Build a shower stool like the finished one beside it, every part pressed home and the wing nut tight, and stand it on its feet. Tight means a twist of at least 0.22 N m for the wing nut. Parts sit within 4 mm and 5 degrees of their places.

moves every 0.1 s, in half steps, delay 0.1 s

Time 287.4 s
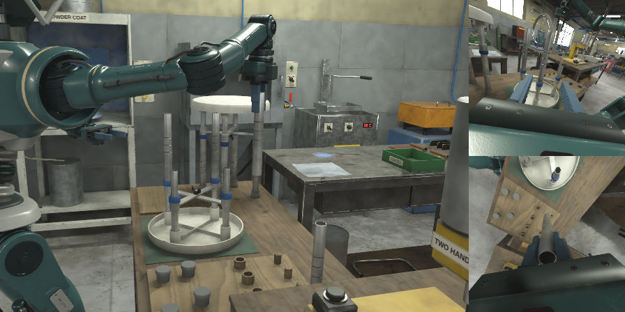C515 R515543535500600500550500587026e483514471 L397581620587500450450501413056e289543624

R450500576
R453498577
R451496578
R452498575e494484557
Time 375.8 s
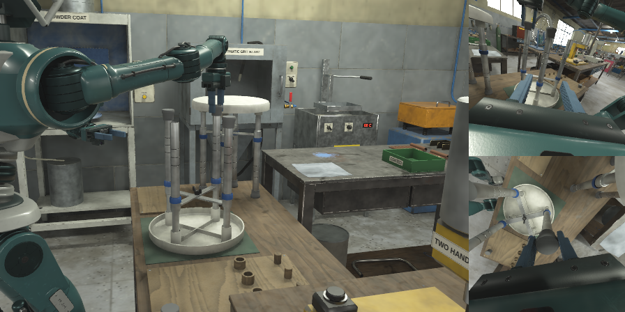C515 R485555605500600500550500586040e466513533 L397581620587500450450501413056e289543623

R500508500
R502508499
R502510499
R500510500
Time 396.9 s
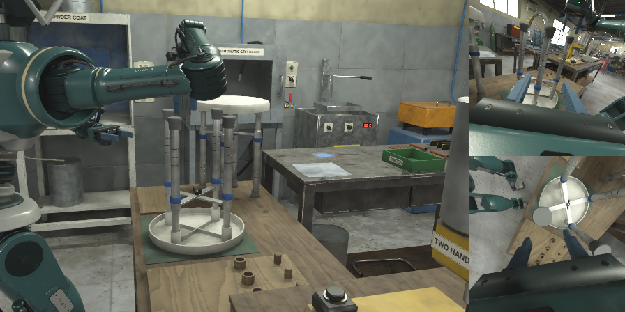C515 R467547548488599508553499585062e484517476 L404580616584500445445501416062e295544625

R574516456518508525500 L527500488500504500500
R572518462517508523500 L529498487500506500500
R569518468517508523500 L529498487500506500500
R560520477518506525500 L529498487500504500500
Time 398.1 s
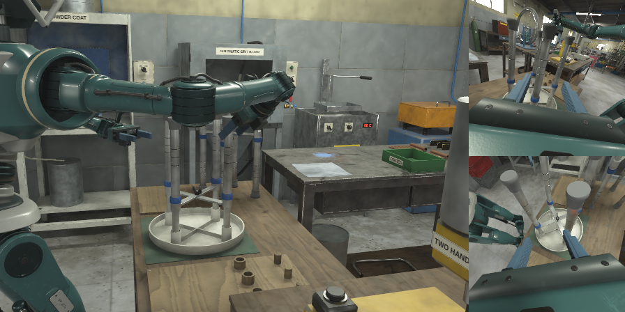C515 R498562541443565550565498576062e480528456 L422579608577499436436501423062e313547627

R515532519525506525500 L527498488500504500500
R517532518525506525500e507518526 L527498488500504500500
R519530519522506525500 L527498486500506500500
R520530521522506525500 L526500489501506502500
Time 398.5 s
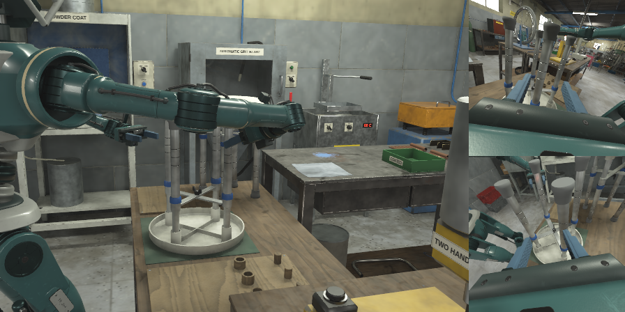C515 R501569545435543562568498573062e481533461 L428579605575499433433501425062e320547627

R517530520522506525500 L526500489501504502500
R515526524523506526500 L527498488500504500500
R508524528525504525500 L527496488500506500500
R499520532520502521500 L524498490
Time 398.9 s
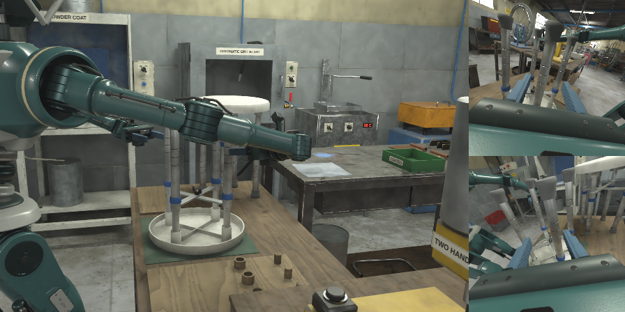C515 R505575550431519570572500570062e482541470 L434579603572500430430500428062e327547626

R495512532517500516500 L520498491500504500500
R493508526514500513500 L516500492
R494508519509500509500 L511500494
R497504511505500504500 L505500497
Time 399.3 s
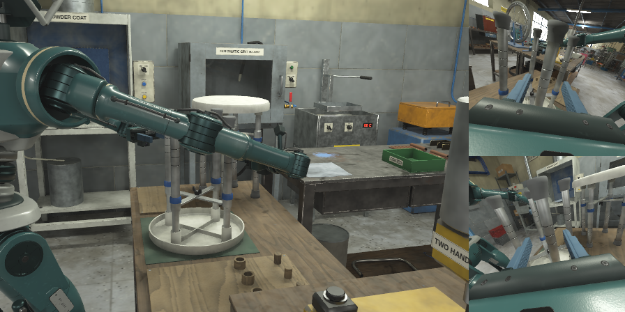C515 R504578556431502572572500569062e481549481 L438578601570500428428500430062e332548625

hold
L500500500
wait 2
R500508500e501506497 L500508500e503506501
R500520500e501518497 L500520500e503520501
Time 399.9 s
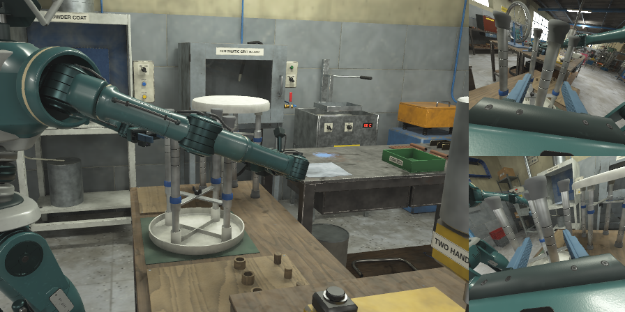C515 R503578557430500572572500570062e481550482 L438578601570500429429500430062e333548625

R500536500e501534497 L500536500e502536499
R500546500e499544503 L500546500e504546498
R500554500e498548508 L500554500e504550495
R500548500e498544505 L500546500e504544498
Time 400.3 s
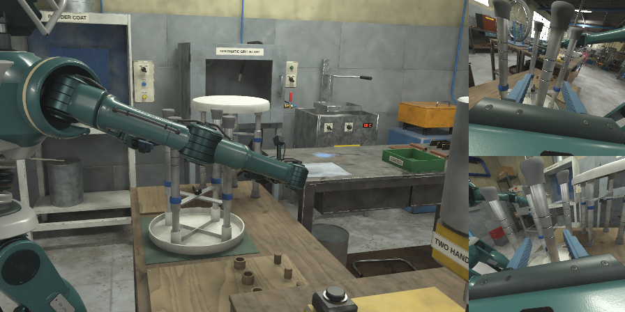C515 R503585557430500572572500570062e481557482 L438586601570500429429500430062e333555625

R500542500e500542500 L500542500e502542499
R502538499e501540497 L500538500e502540499
R502538499e501540497 L500540500500500500500e502542499
R500540500e501540497 L500540500e502542499
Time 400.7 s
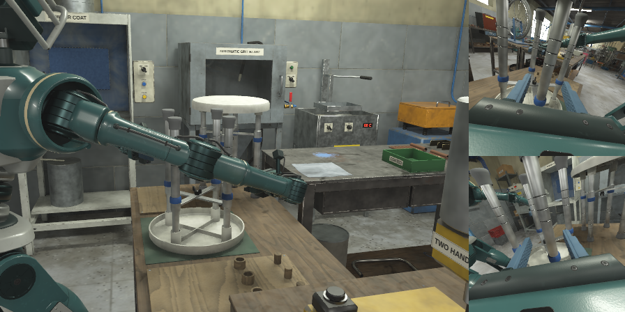C515 R503595557430500572572500570062e481566483 L438595601570500429429500430062e333564625

R500540500e501540497 L500540500e502542499
R500542500e500542500 L500542500e502542499
R501540502e500540500 L500540500e500540500
R500532500e502536492 L500532500e499536503
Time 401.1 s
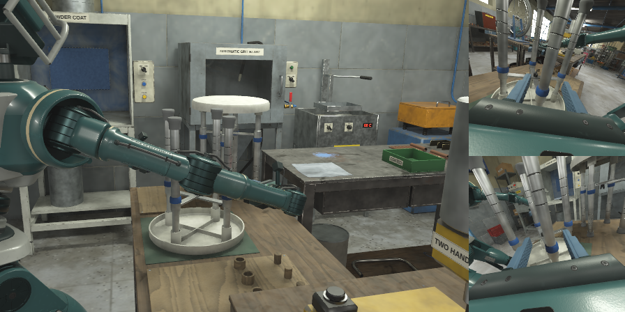C515 R503604557430500572572500570062e481575483 L438604601570500428428500430062e333573625

R500516500 L500516500
hold
hold
hold
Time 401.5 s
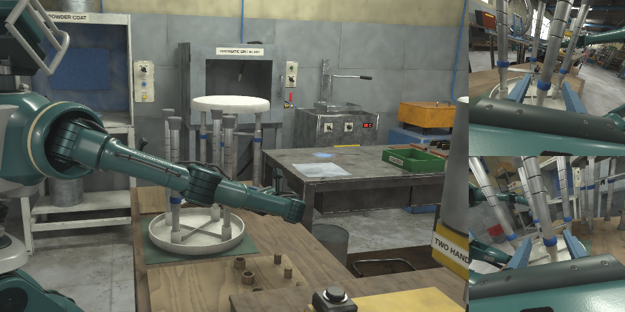C515 R503608557430500572572500570062e481579482 L438608601570500428429500430062e333577625

hold
hold
R496502505 L504500495
R491502509 L510500490
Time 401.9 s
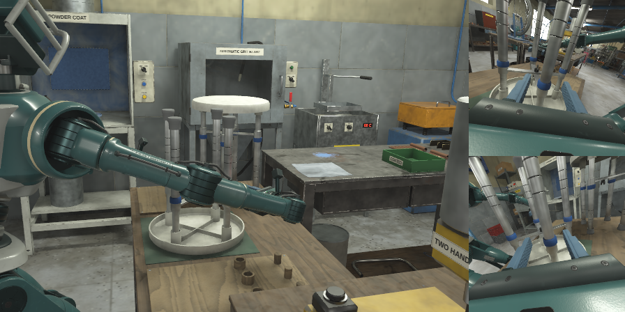C515 R503608557430500572572500570062e481579482 L438608601570500429429500430062e333577625

R487500514 L517500484
R483500518 L519502481
R477500526 L524502476
R475500529 L526500473
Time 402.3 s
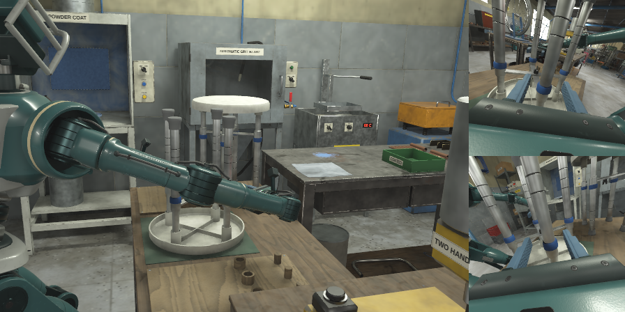C515 R500608560430500572572500570062e481579481 L442608597570500428428500430062e336578624

R473500530 L527498470
R472502528 L528500472
R476502527 L525502475
R481502524 L521504480
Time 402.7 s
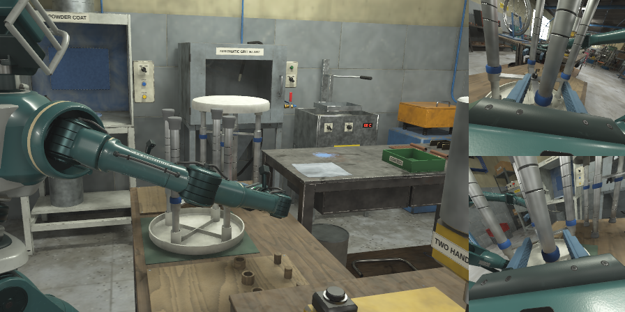C515 R494608567430500572572500570062e481579480 L448608591570500428428500430062e340579622

R485502519 L517502484
R490500512 L512502489
R494500506
R498500501 L502500499
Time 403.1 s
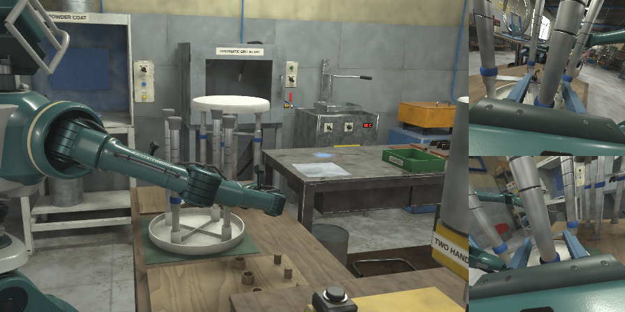C515 R491608570430500572572500570062e481580481 L451609588570500428428500430062e343580621

hold
hold
R500500500500500500460 L500500500500500500460
R499500498500500500460 L499500498500500500460
R499500498500500500460 L499500498500500500460
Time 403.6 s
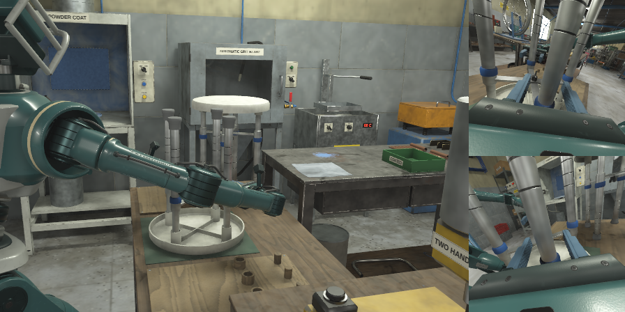C515 R491608570430500572572500570057e481580480 L451609588570500428428500430062e344580621

R499500498500500500460
R500500500500500500460
R500500500500500500465 L500500500500500500460
L500500500500500500460
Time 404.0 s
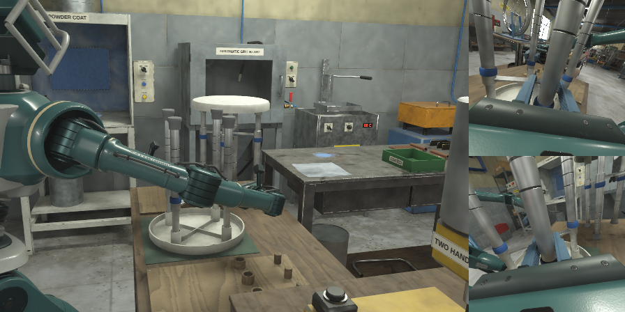C515 R491608570430500572572500570026e481580480 L451609588570500429429500430039e344580621

L500498500500500500465
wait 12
R498498501 L501496502
R498494501 L501492502
R497488499 L501488502
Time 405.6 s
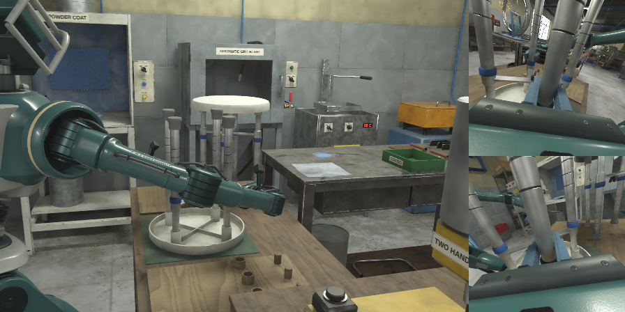C515 R491608570431501572572500570025e481580480 L451609588570500428428500430025e343580621

R497482499 L501482502
R499474498 L500474500
R499470498 L500470500
R497468499 L500466500
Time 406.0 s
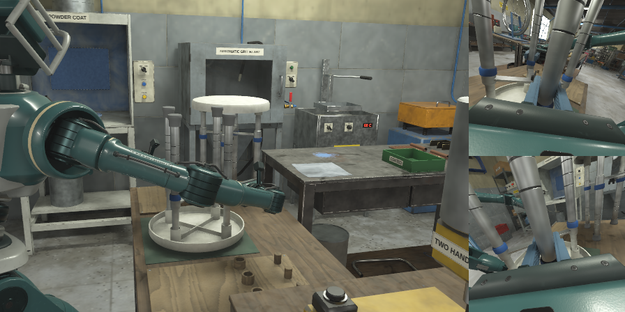C515 R491606570431500572572500569025e481579478 L451606588570500428428500430025e343579621

R496468497 L500466500e498478508
R496470497 L499466498
R496472497 L499470498
R497476499 L500474500
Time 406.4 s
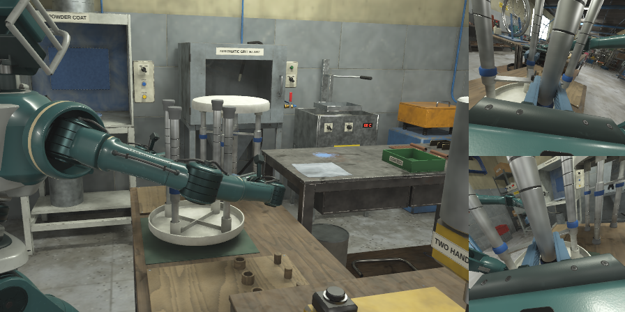C515 R491600570431500572572500569025e482576476 L451600588570500428428500430025e342575623

R499480498 L500480500
R499488498 L500486500
R499492498500500500500
hold
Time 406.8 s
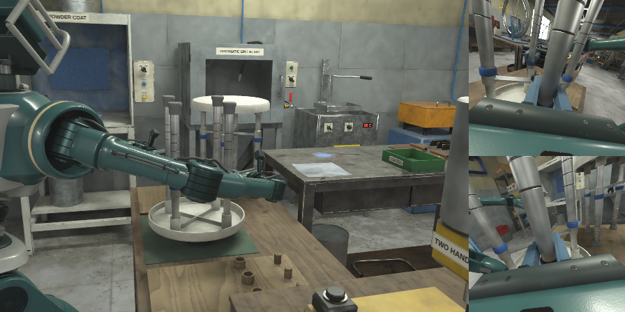C515 R491597570431500572572500569025e482575475 L451597588570500428428500430025e342574624

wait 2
R497496499
R497494499 L500494500
R497492499 L500490500
R497488499498500501500 L500486500498500501500
R496484497497498504500 L497482499496500502500
R495482496496498505500 L496480497495498503500
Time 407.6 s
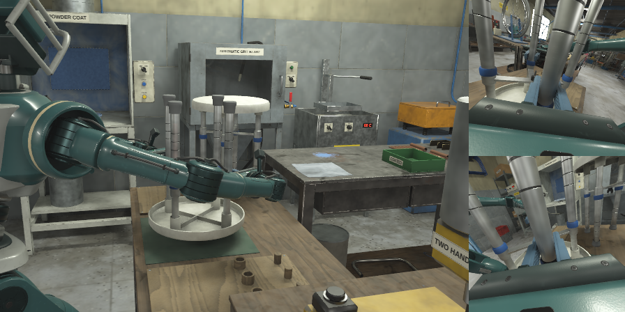C515 R491597570431500572572501569025e482575475 L451596588569500428428499431025e342573624

R494482494496498505500 L496478497496498505500
R494480494494500506500 L496474497494500506500
R493478495493500508500 L495472496492498506500
R493476495490498510500 L494470494491498509500
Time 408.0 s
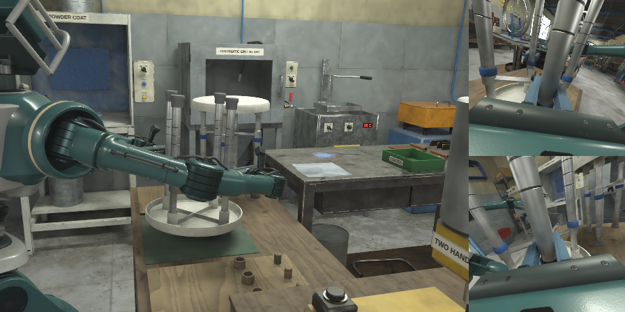C515 R491594569431500573572507569025e482573473 L451593587569500428428494431025e341570625

R492476493490498510500 L494470494490498510500
R494478492489500513500 L496470493488500511500e498474505
R493478490487500514500e502484487 L496468493487500514500
R493478490486498516500 L496466493485500515500
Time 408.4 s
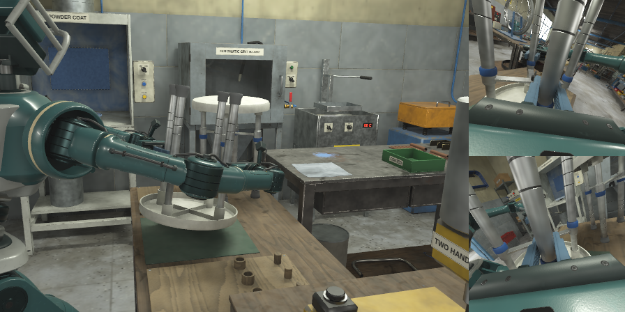C515 R490590568431500572571518568025e482571470 L450587586569500428429483432025e340566626

R493478490484498517500 L496466493483498516500
R490482490483498518500 L496470493483498518500
R490480490483500518500 L496468493483500518500
R490484490482500521500 L494468494481500519500
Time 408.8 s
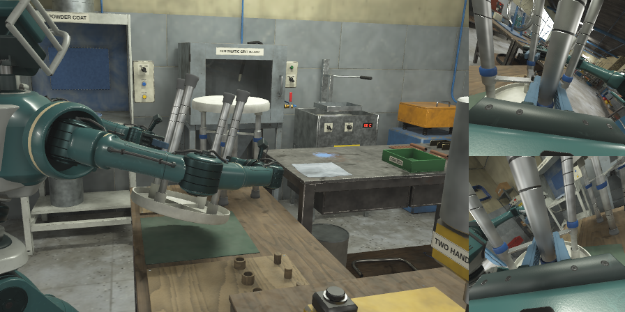C515 R489587566431500572568535565025e482568468 L450581585570500428433466435025e339561627

R490486490480498522500 L496470493480498522500
R490488490478498523500 L497474495478498523500
R488490490478500523500 L497476495477500521500
R488494490476500524500 L498480496476500524500
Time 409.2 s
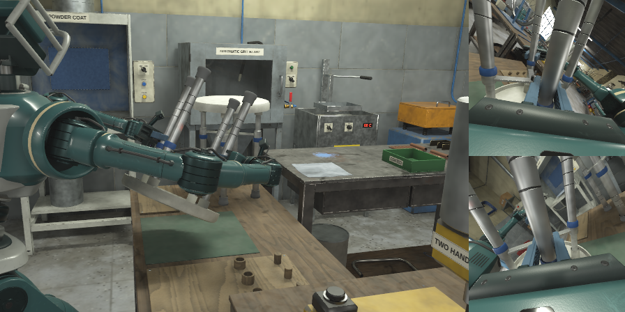C515 R487584564431500572561554558025e482567465 L449576584570500428440446441025e338556627

R488496490476500524500 L498484496478500523500
R489498488476500524500 L499488494478500523500e504482498
R489500488478500523500 L500490496478500523500
R488500490477498526500 L501490497476498524500
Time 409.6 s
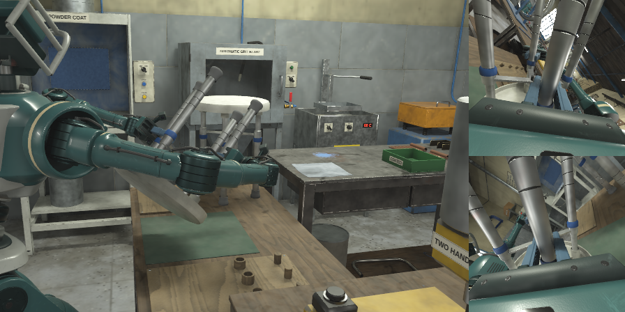C515 R485584562431501572550572547025e481565462 L449573583569500428450428452025e338552627

R488502490477498526500 L502490499476498524500
R488500490477500526500 L502490499476500524500e509480495
R488498490476500524500 L503492501476500524500
R489498492476500524500 L504492503476500524500
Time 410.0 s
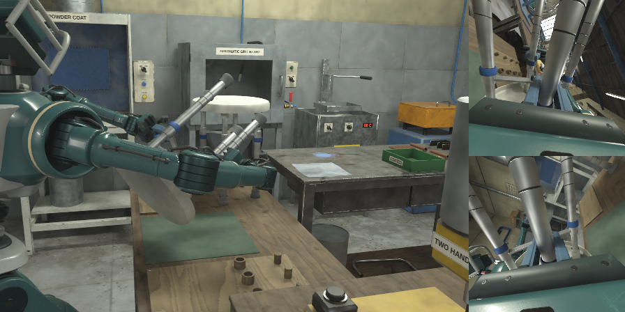C515 R483586559431500572536587534025e480565460 L449572583569500428464414465025e339549626

R489498492477500526500 L502492504476498524500
R491498491477498526500 L505494504477498526500
R492496493477498526500 L506494503476500524500
R492496493477500526500 L507494505476500524500
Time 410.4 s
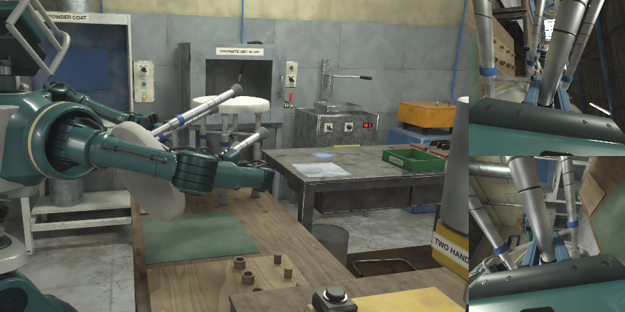C515 R481586558430500572518597517025e480564457 L450571584570500428482403482025e341546625

R490496494476500527500e500490496 L506494506476498524500
R491494496476500527500 L506494506477498526500
R493494495476500527500 L506496506477498526500
R492496493477500526500 L506498503476500524500e512488493
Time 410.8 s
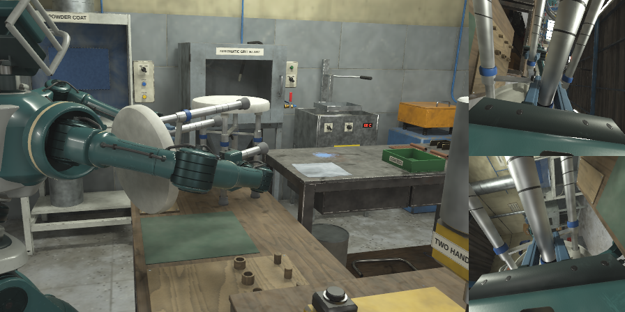C515 R480586557431500572503600502025e480563456 L451571585569500428497400497025e343544625

R492496493477500526500 L506498503476500524500
R493494495477500526500 L506496503477500526500
R493494495476498527500 L505498504477498526500
R491492496476500524500 L505498504476498524500
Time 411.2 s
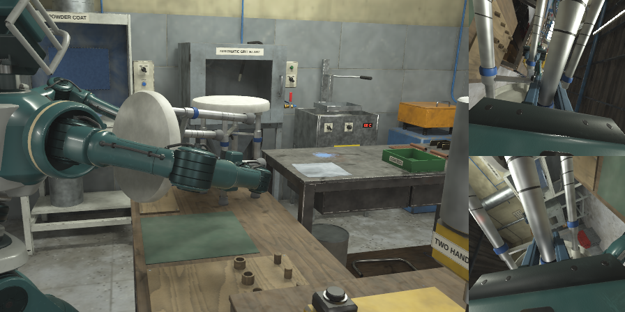C515 R479586555430500572485598486025e479562455 L453571587569501428515402513025e345542623

R491492496476500524500 L506500506476500524500
R493492495476500524500 L506500506476500524500
R492492493476500527500 L505500504477500526500e511490492
R492492493477500526500 L504500503477500526500
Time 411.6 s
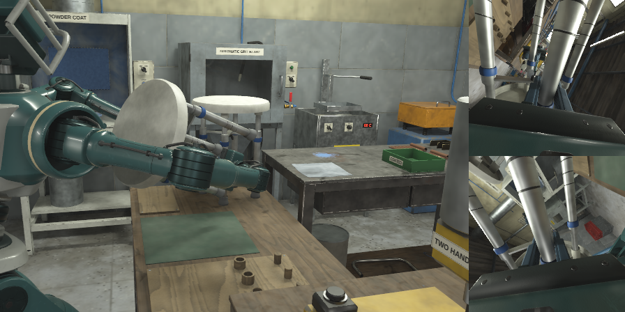C515 R477586554430500572469590469025e478561454 L454572588569500428531410530025e347542622

R493492495477500526500 L505500504477500526500
R494490497477498526500 L506500506476498524500
R494490497476500527500 L506500506476498524500
R495488498476500524500 L506502506476500524500
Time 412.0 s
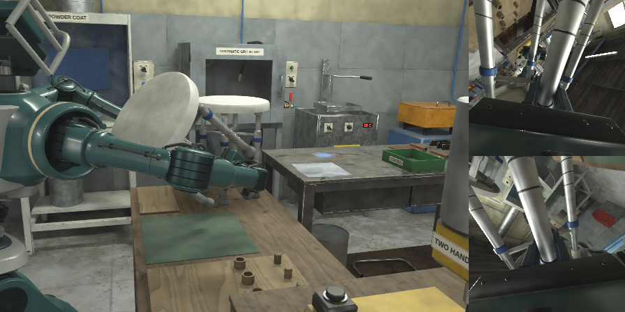C515 R476585553430500572454577455025e478561452 L455573589569500428546423544025e349541621

R496488500476500524500 L506502506478500523500e506510499
R496490500476498524500 L504504507476498524500
R496490500477498526500 L504502507477498526500
R496490500477500526500 L504502507478500523500e506508499
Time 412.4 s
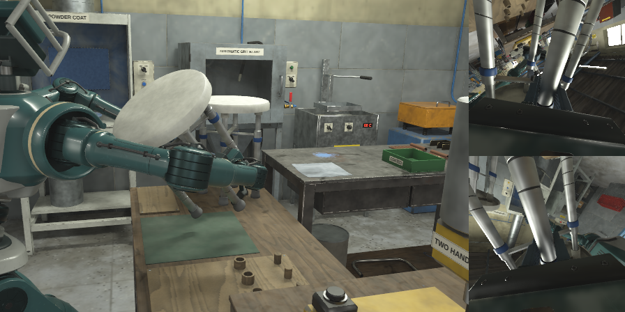C515 R476583553430500572442559443025e478561451 L457574591569500428558441556025e350543621

R496488500478500523500 L504502507480500522500
R496490502479500520500 L504502507479500520500
R499490503481498519500 L504502507481498519500
R499494503481498519500 L503506505483498518500
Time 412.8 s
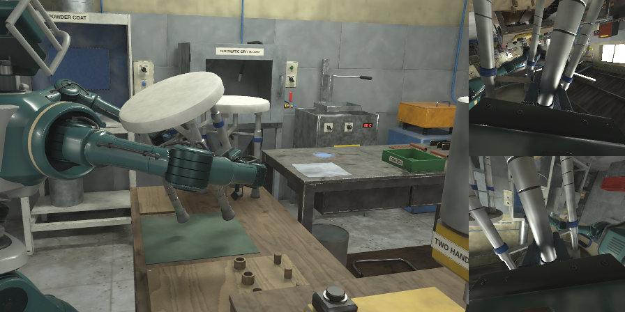C515 R475582553431500572434538436025e478560451 L458576593569500428567461563025e352544620

R499498503483500518500 L500508504484500517500e497518504
R497504504483500516500 L500514504483500516500
R498508505485500515500e505496509 L501518506485500515500
R500512504487500514500 L503520505488500511500
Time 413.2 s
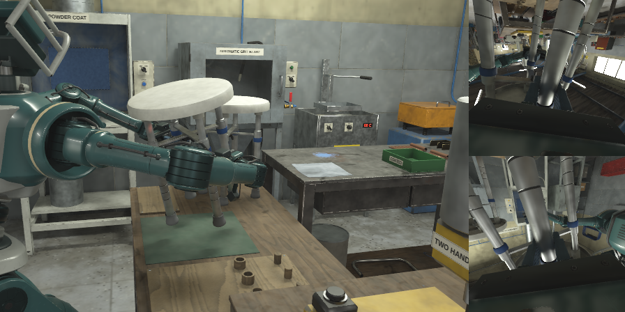C515 R475582554430500572430521432025e478561452 L458579594569500428570479568025e352548620

R499516503488500511500 L502520504490500510500
R499518503490500510500 L500524504490500510500
R497520504491500509500 L500524504491500509500e503530501
R499522503492500506500 L501526502492498506500
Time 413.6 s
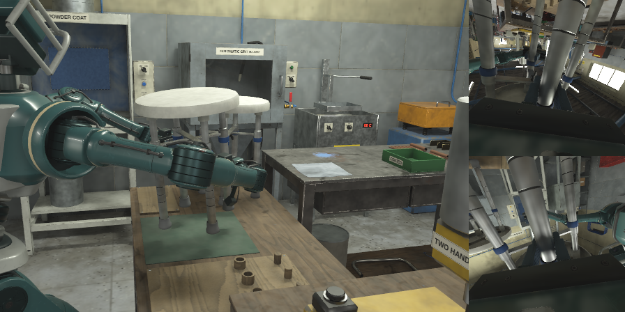C515 R476586555430499572428508431025e479561454 L459585595569501428572491569025e355551620

R499520503494500506500 L501524502494498506500
R498518501494498506500 L500522500496500505500
R498518501 L499520498495500503500
R500518500496500502500 L498518496
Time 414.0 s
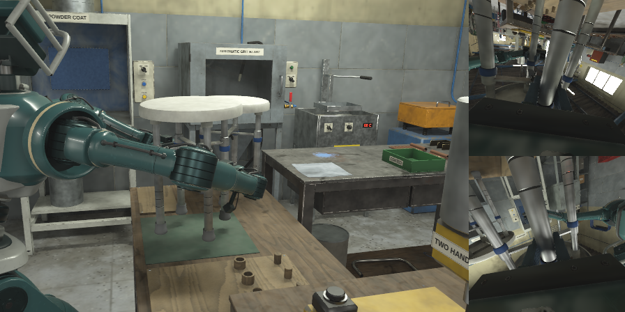C515 R476591556430499572428501430025e480562456 L459591596569501428572498569025e355557619

R500514500 L497512499
R497510499 L496508497500500500500
R497504499 L498504496
R498500501
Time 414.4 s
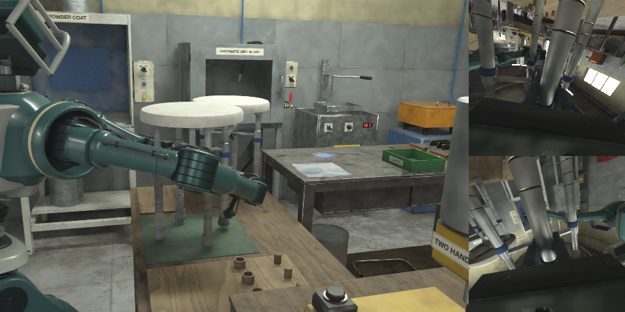C515 R476595556430499571429500430025e480564458 L459595596569501428572499569025e356560619

L499496498
R498496501
hold
hold
R498498501 L499498498
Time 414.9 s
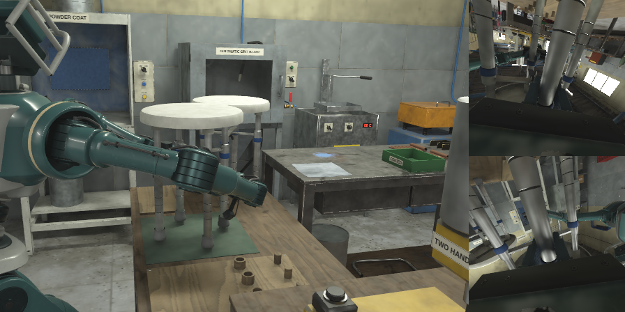C515 R476596556430499571429500430025e480564458 L459596596569500428572500569025e356561619

R500502500 L499500498
R499504498 L499502498
R496504497 L497504499
R497504499 L497504499
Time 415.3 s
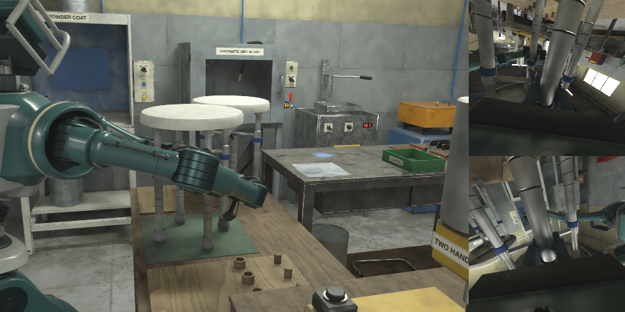C515 R476597556430499571429500430025e480564458 L459597596569501428572500569025e356561619

R497504499 L497504499
R499504498 L499502498
R499502498 L499502498
R500500500 L499500498
